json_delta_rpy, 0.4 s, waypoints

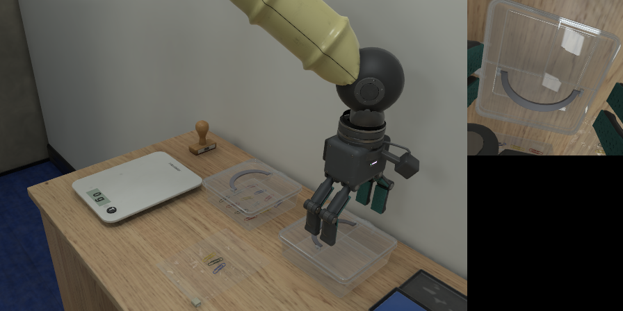R 404 -895 86, -1 0 -100, -71 70 1, 112. Camera -186 -768 534, 86 7 -50, 9 -100 1

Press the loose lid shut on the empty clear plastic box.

{"arm": {"position": {"x": -15.4, "y": 36.4, "z": 73.7}, "rotation": {"roll": -0.1, "pitch": -0.1, "yaw": 0.0}}}
